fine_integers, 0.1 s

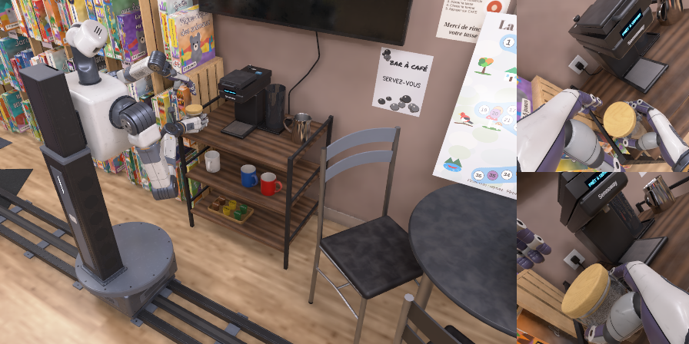R 563 33 349, 73 66 -20, 67 -74 0, 81, tips 13 3 124, 21 101 126, 3 95 125, -13 95 122, -28 94 107. L 518 44 473, 0 1 -100, -98 18 1, 96, tips 15 12 123, 21 -106 124, 4 -106 125, -13 -107 122, -28 -104 102. Base. Camera -690 -1390 1358, 63 51 -59, 63 -78 -1
56282,3288,34914,-19910,-7676,-16243,8055,1329,256,12431,2060,10135,12565,330,9487,12506,-1306,9490,12169,-2793,9429,10736,51765,4449,47257,-20108,24118,135,9600,1504,1200,12308,2111,-10567,12423,400,-10620,12530,-1256,-10690,12154,-2816,-10437,10222,0,0,0

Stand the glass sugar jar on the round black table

53239,2830,35925,-19864,-7601,-16297,6549,1838,4159,11931,2000,8472,12874,400,8270,12421,-1207,8989,12168,-2794,9407,10759,52810,2355,47057,-20146,24045,41,9600,1504,1197,12309,2111,-10564,12424,399,-10617,12530,-1256,-10691,12154,-2815,-10435,10223,-4,16,0
